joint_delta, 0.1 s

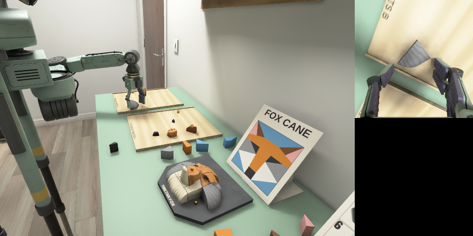R joints -88 97 77 120 -103 -97 38, 587 184 890, 0 0 -100, 95 30 0, 80. Torso joints 611. Base. Camera 216 -781 1311, 50 74 -45, 83 -55 2

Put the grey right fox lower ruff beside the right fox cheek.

R498492508507512506498500 B500500500
